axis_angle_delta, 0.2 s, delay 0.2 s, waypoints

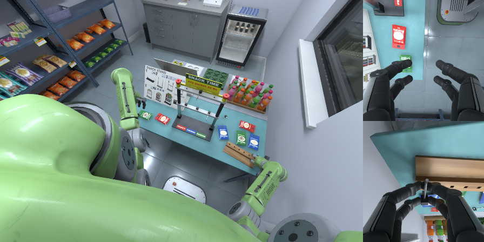R 487 -368 59, 49 -4 -87, 9 100 0, 0, tips 19 -8 144, 18 2 141, -18 15 146, -18 -11 145. L 405 463 288, 0 0 -100, -100 0 0, 45, tips 18 31 146, 18 -30 146, -18 -30 146, -18 30 146. Base. Camera 95 28 916, 47 21 -86, 40 -92 0

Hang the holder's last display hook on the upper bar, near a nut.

right position: 0.0 0.0 0.5; rotation: 0.77 0.17 0.62 0.6; thumb: 0.0 1.1 -0.6; index: 0.0 -1.1 -0.6; middle: 0.0 -2.4 -1.2; ring: 0.0 2.0 -1.0
left position: 0.0 0.1 -0.1; gripper: 4.5; thumb: 0.0 0.0 0.0; index: 0.0 0.0 0.0; middle: 0.0 0.0 0.0; ring: 0.0 -0.1 0.0
base: -0.1 0.0 0.0
